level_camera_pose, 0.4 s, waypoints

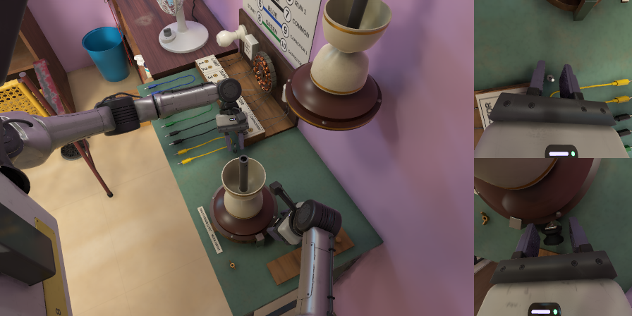R 102 809 336, -36 88 30, 64 0 77, 52. L -20 824 611, 11 73 -67, -99 0 -17, 28. Base. Camera 866, -1 83 56, 100 2 0
R526702334464588530564500577052 L495706403511573433401500483028 B500500500

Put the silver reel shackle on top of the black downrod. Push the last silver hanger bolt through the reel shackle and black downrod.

R526702334464588530564500577012 L495706403512573433401500483000
